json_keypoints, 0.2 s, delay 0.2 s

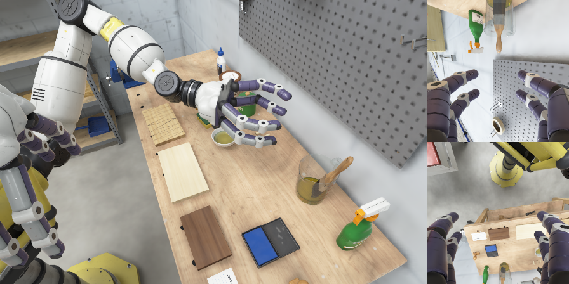R 449 129 390, 0 0 -100, -57 82 0, 202, tips 29 -117 235, 29 116 235, -29 116 235, -29 -116 235. L 809 563 314, 100 -4 -9, 4 100 0, 102, tips 30 64 234, 29 -64 235, -29 -64 235, -29 64 235. Camera 871 7 788, -30 63 -72, 93 36 -7
{"right": {"points": [448.9, 129.1, 510.1, 512.6, 38.4, 390.1, 385.2, 219.9, 390.1], "thumb": [29.5, -116.6, 234.7], "index": [29.5, 116.4, 234.7], "middle": [-29.5, 116.4, 234.7], "ring": [-29.5, -116.4, 234.7]}, "left": {"points": [690.1, 567.6, 325.4, 811.8, 624.1, 314.4, 807.2, 502.2, 314.3], "thumb": [29.6, 63.9, 234.3], "index": [29.5, -63.7, 234.7], "middle": [-29.5, -63.8, 234.5], "ring": [-29.5, 64.0, 234.6]}}

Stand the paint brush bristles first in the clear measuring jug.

{"done": true}
